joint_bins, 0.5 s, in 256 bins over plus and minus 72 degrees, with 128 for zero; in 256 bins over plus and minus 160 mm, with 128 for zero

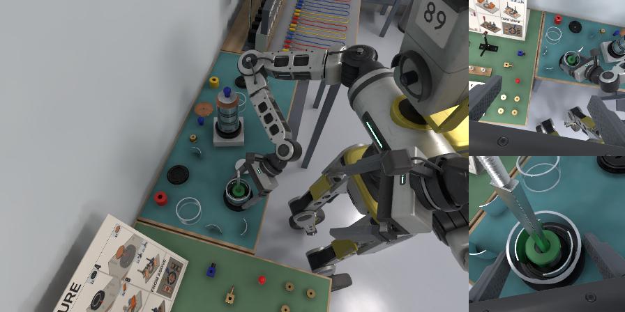R joints 75 32 -109 128 -163 82 99, 413 -63 42, 70 12 -71, 18 -98 1, 92. L joints 147 65 -85 128 -56 88 -139, 292 170 426, 50 -32 -80, -54 -84 0, 110. Torso joints 441. Base. Camera 511 325 867, -11 -53 -84, -98 21 -1

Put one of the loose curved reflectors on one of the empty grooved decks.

142 132 138 148 157 132 118 178 128 128 128 128 128 128 128 255 128 128 128 128
